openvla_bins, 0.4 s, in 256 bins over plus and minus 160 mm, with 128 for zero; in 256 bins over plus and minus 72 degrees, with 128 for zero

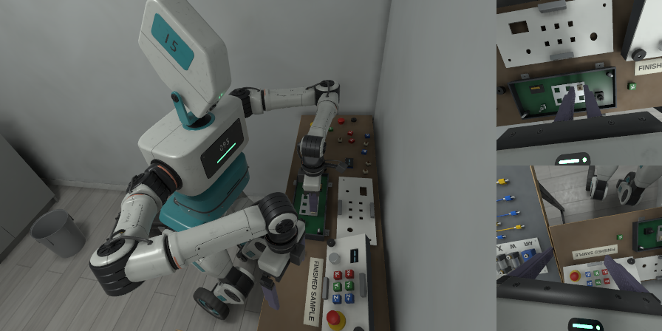R 96 277 723, 16 73 67, 53 -63 57, 128. L 224 135 1011, 16 73 66, -24 68 -69, 22. Base. Camera 868, -16 -73 -67

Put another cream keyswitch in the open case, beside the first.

128 128 128 128 128 128 255 192 71 149 126 123 116 55 128 128 128
